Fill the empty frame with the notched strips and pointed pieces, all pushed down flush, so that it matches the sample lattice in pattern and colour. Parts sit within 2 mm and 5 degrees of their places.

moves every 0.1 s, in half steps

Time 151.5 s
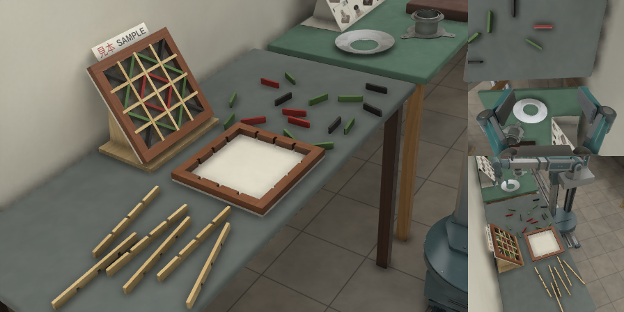C534 R528658712500600500420500561096e549606699

hold
B504500500
B514500500
B522500500
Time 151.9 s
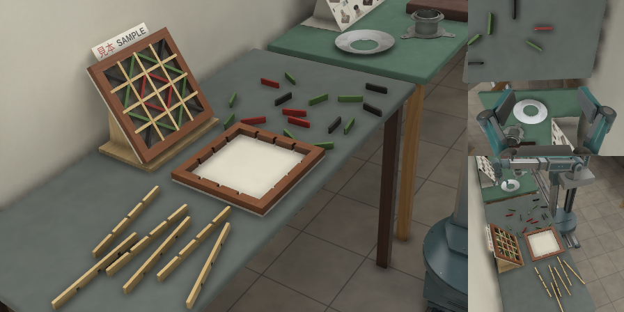C534 R526658710500600500421500561096e548606697

B519500500
hold
hold
hold
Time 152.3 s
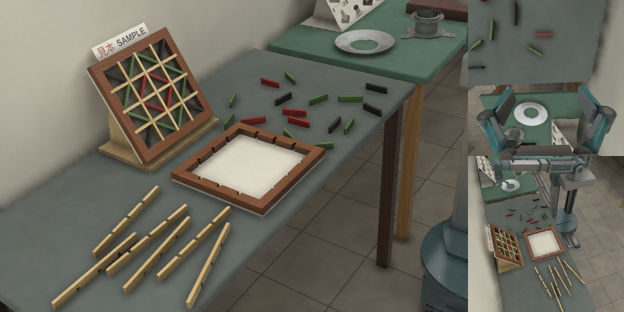C534 R524658707500600500421500561096e544606693

hold
hold
hold
R492506480500500500460
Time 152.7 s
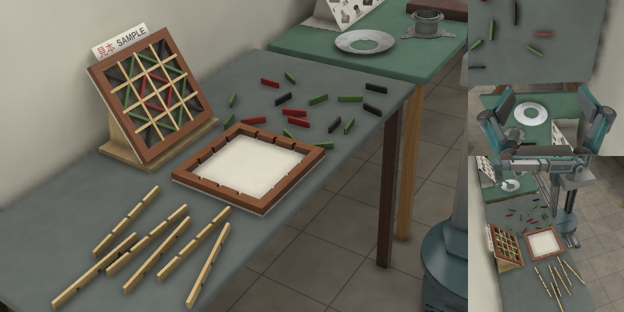C534 R524658707500600500420500561096e545606693

R480512455500500500460
R465522417500500500460
R451528388500500500460
R439536363500500500460
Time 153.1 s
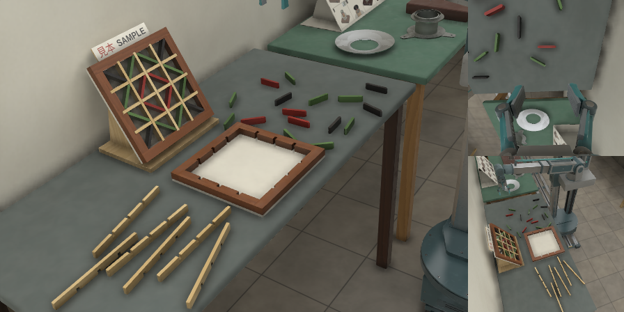C534 R518662694500600500421500561063e541609684

R433544350500500500460
R431546346500500500469
R431546346
R431542346
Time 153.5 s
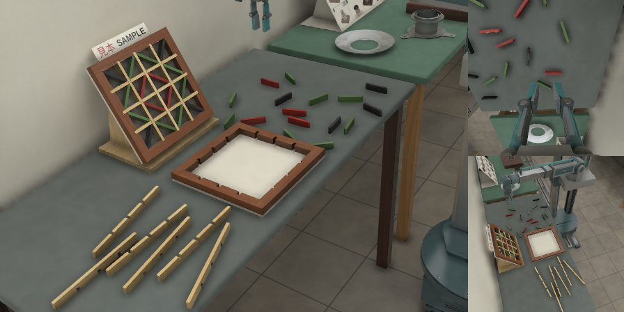C534 R507669669500600500420500561025e531615663

R432542344
R436540342
R437538340
R439538344
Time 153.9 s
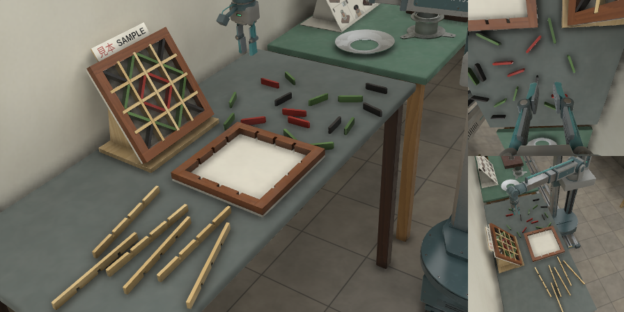C534 R496675643500600500420500561025e522620641

R438542346
R436546347
R432548344
R431548343
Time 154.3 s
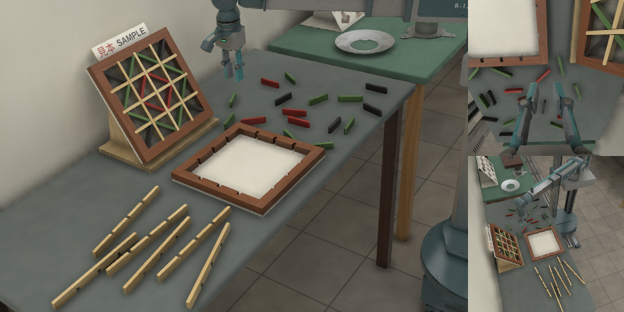C534 R486683618500600500421500561025e512627619

R431546343
R430542340
R430544340
R432544342
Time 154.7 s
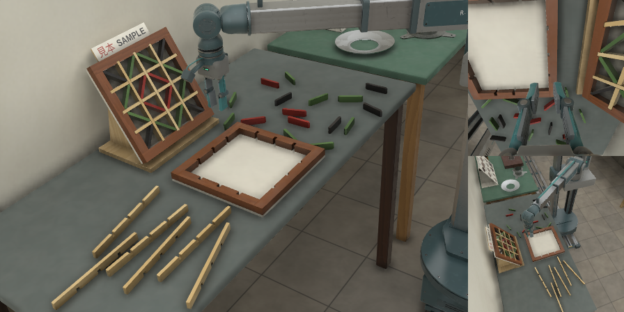C534 R474690593500600500420500561025e501633597

R434548345
R436546347
R437544345
R437542345
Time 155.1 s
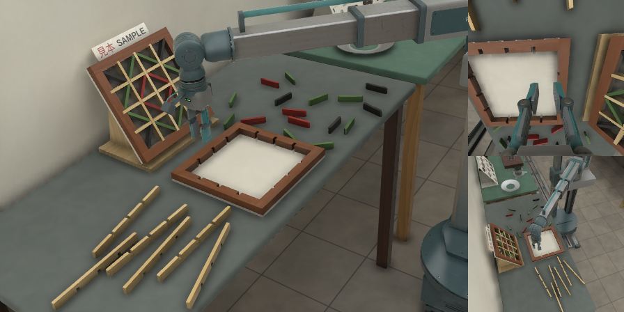C534 R464697568500600500420500561025e489639575

R438542346
R434544345
R429542342
R426540340
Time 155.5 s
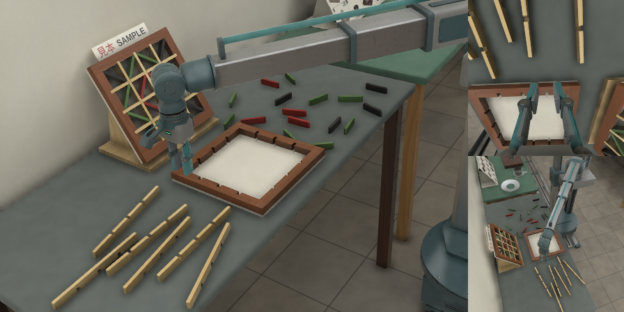C534 R453704542500600500421500561025e478646552

R427538338
R433538350
R444540367
R457542400
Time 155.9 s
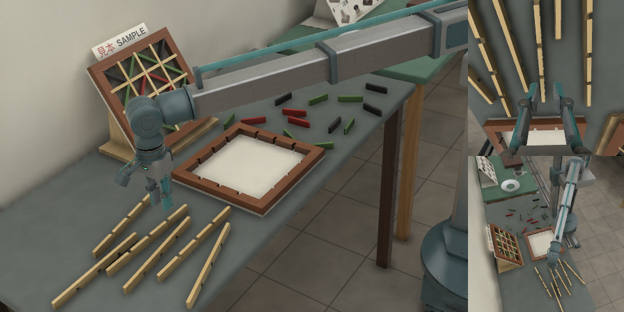C534 R442711519500600500420500561025e466651529

R472542432
R484530463
hold
hold
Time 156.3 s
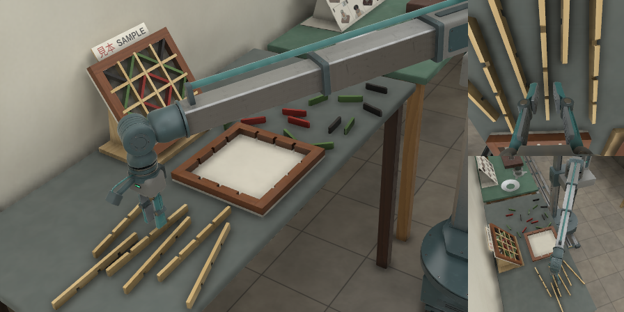C534 R439715512500600500420500561025e462656521

hold
R500500500
hold
R506502509
R516504523
R529506542
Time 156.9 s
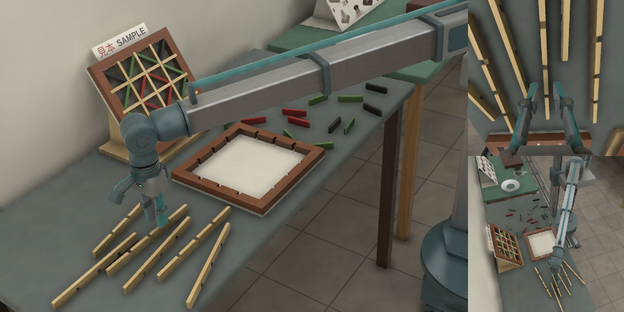C534 R440716514500600500420500561025e463657522

R541504560
R546500563
R544498557
R532498539
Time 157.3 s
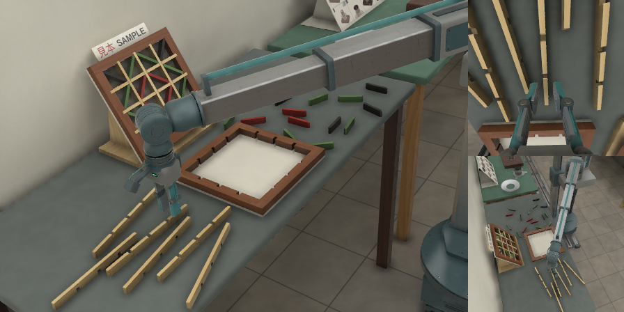C534 R447716523500600500420500561025e470657531

R516498523
hold
R502500504
hold
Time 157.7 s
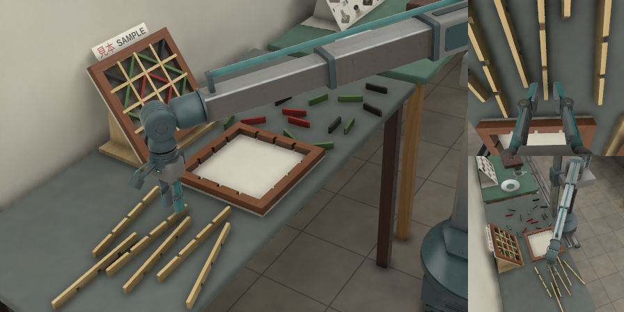C534 R449716525500600500420500561025e472657534

hold
R500500500
R497500498
R489498485
R475498469
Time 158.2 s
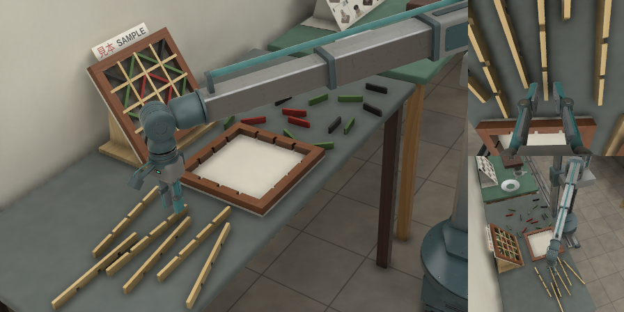C534 R448716524500600500420500561025e472657533

R463498448
R455498438
R457498439
R463500448
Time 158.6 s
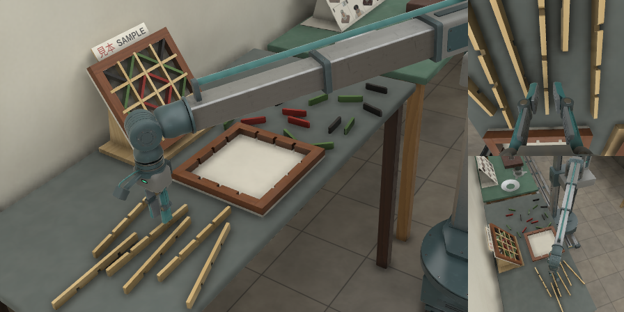C534 R441715515500600500420500561025e465656525

R477500467
hold
hold
hold
R502516501
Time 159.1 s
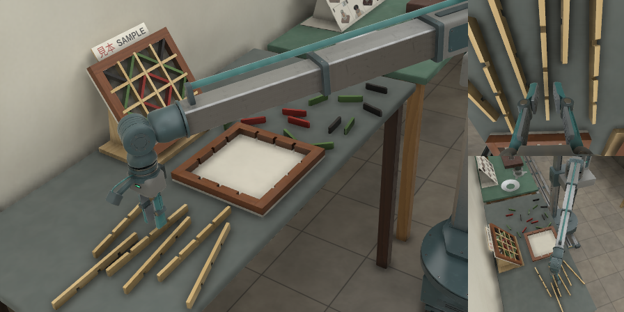C534 R439715512500600500420500561025e462657521

R503532502500498500500
R503546502
R502544501
R500532500
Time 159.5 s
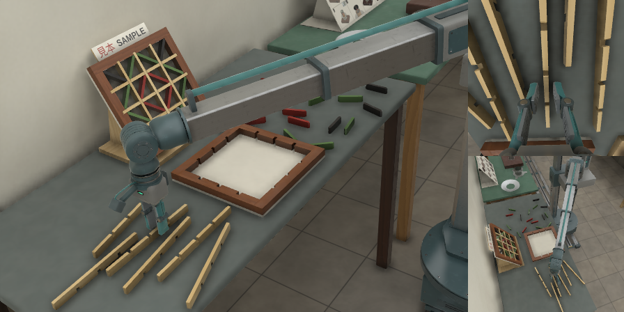C534 R440721512500600500420500560025e463662521

hold
hold
R500502500500500500476
hold
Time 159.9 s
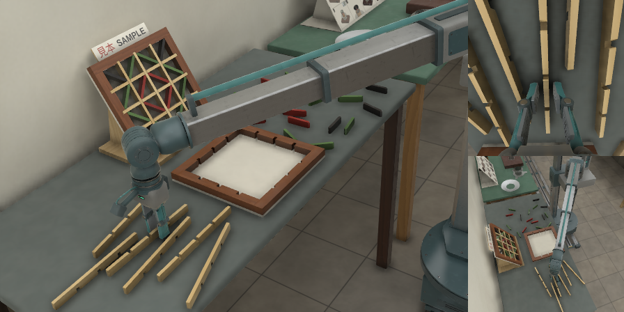C534 R439723512500600500420500560025e463664521

hold
hold
hold
hold
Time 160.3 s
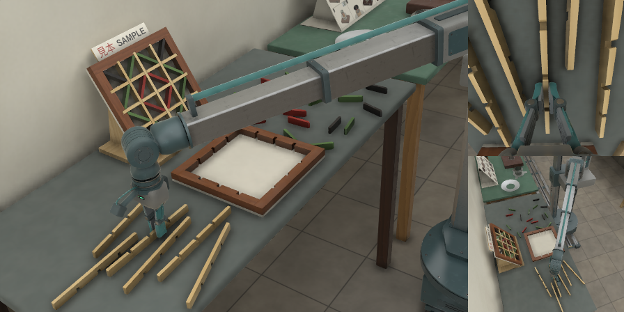C534 R439723512500600500420500560008e463664521

hold
hold
hold
hold
R500474500
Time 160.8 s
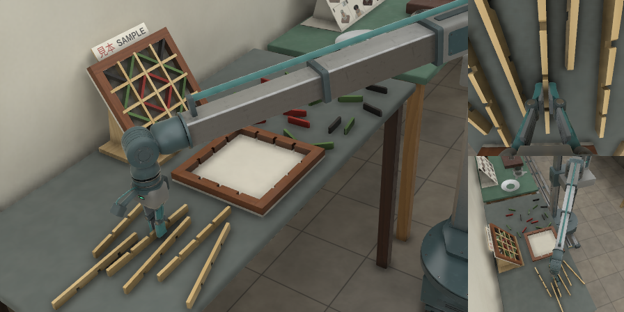C534 R439723512500600500420500560007e463664521

R503450502
R526424518
R555420540
R588434570
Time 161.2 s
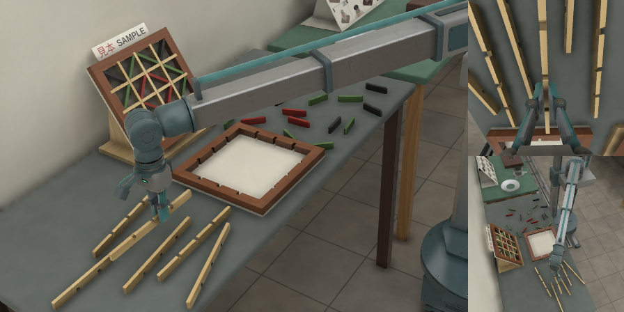C534 R444712516500600500420500560007e466655523

R610458590501500498500
R624482605504500498500
R629494608
R635500607505502496500
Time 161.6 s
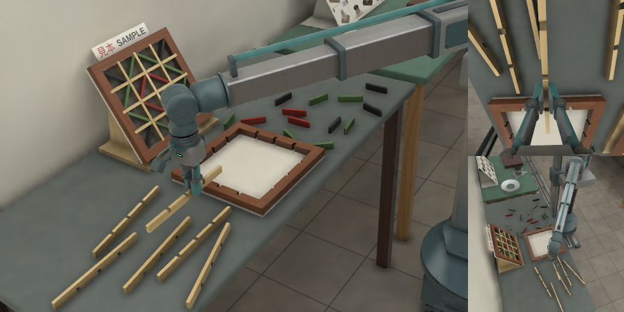C534 R464709532501600501420500560007e485650538

R637500604
R635498600505502496500
R632494601505500496500
R629498606
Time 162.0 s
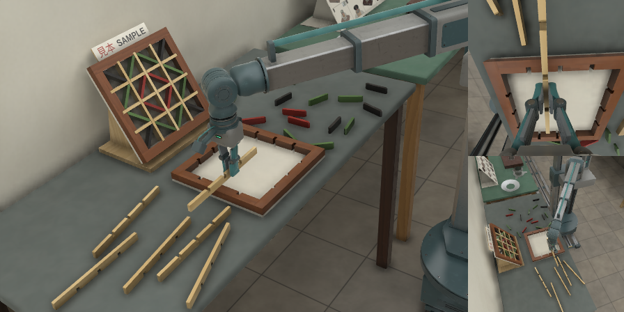C534 R486708549502600504420500561007e506650552

R628506607502500497500
R618516600502500497500
R604522589
R580526567
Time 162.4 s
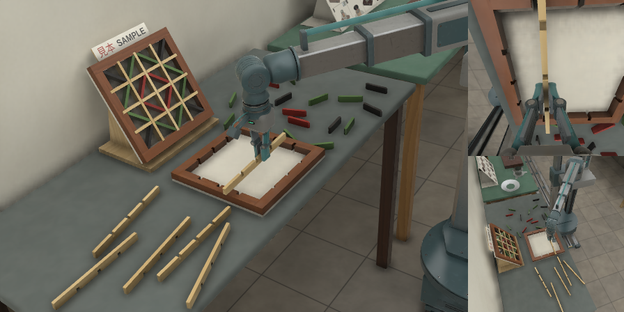C534 R505711565504600504420500560007e525651567

R556526548
R531518529503500499500
hold
hold
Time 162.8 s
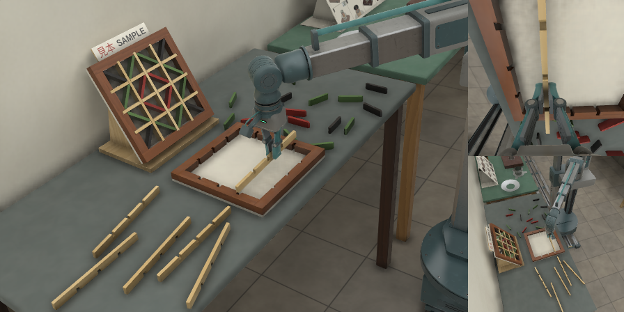C534 R510713569504600505420500560007e532654572

hold
hold
R501496498
R503492499
R504498498
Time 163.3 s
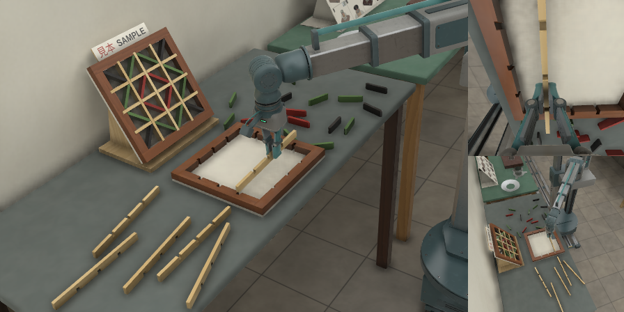C534 R510713569504600506420500561007e533654572

R503506499
R503512499
R502512501
R502508501500498500500
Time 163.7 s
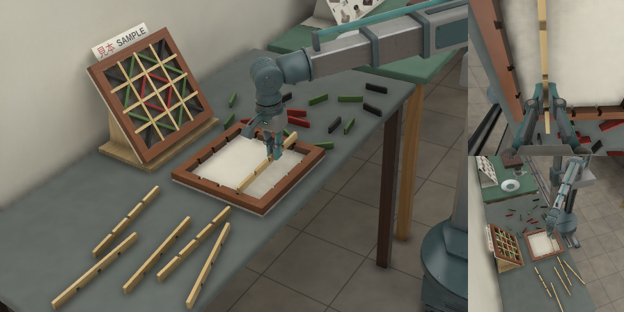C534 R511714569504600506420500560007e533655572

hold
R500502500500496500500
R501502498
R501504498
R501508498498500499500
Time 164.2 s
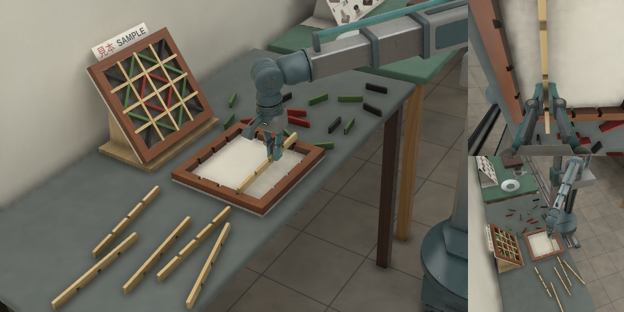C534 R511715569503600505420500560007e533655572

R498510496
R496510495498502499500
R496508495499500502500
R497506498496500502500
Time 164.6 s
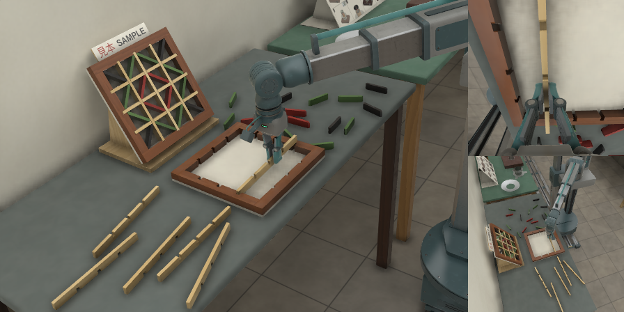C534 R511717569504600505420500560007e533657572

R497504501496498502500
R495504504
R495504504499496502500
hold
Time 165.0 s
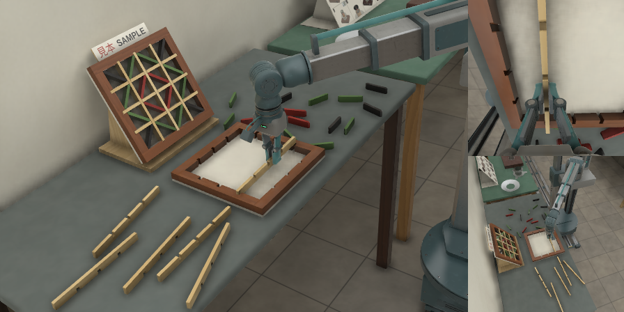C534 R510717569503600503419500559007e533657573

R501506503
R504512501499502502500
R506524502496502502500
R506532502
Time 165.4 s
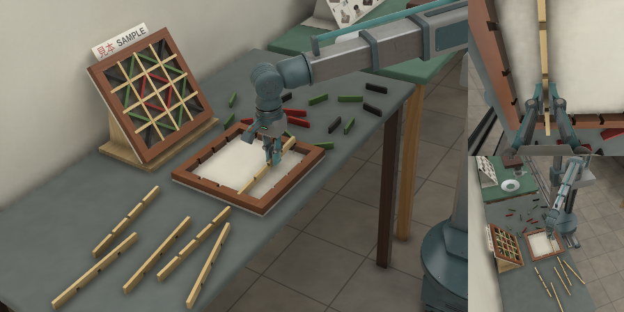C534 R510718569502600503419500559007e533658573

R506530502
R506528502497502501500
hold
hold
